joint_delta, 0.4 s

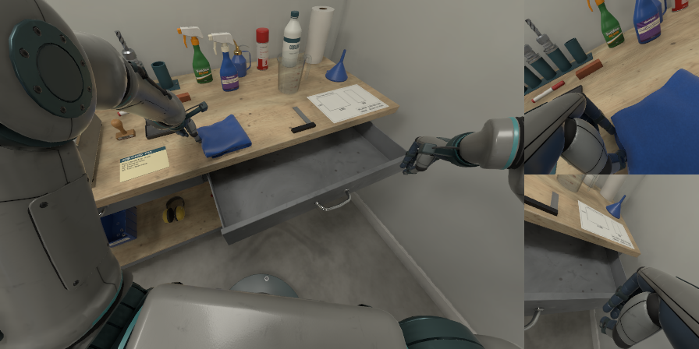R joints 151 98 52 127 41 102 -172, 458 -357 230, 0 -1 -100, 98 -18 0, 5, tips 15 38 122, 21 58 122, 4 58 123, -12 58 120, -27 60 108. L joints 155 -6 -14 111 25 -11 14, 584 291 172, 11 -18 -98, -82 -58 1, 10, tips 15 -27 122, 15 -68 123, 6 -36 87, -9 -32 78, -19 -32 70. Torso joints 710. Camera 123 7 609, 58 6 -81, 10 -100 0

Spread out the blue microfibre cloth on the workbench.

R500501500500500500499500t500500500i500500500m500500500r500500500 L516481496509506497512499t500500500i500500500m500500500r500501499l500500500
